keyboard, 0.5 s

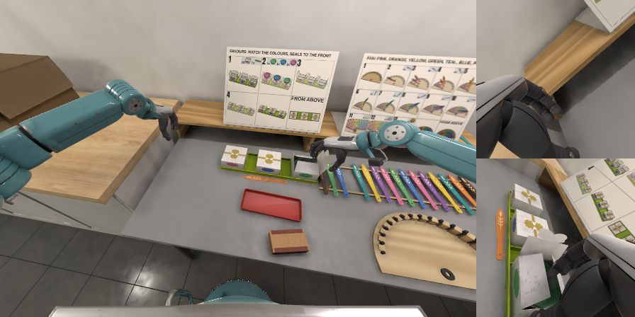R 311 450 383, -12 99 -2, -67 -7 74, 56, tips 15 8 124, 21 68 126, 4 91 125. L -261 396 492, 0 100 0, -11 0 -99, 52, tips 15 -13 124, 21 -80 125, 4 -80 125. Base. Head 0 48. Camera 1359, 0 75 66, 100 0 0

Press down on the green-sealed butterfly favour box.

R> a15 f26 w9 i1 l14 x1
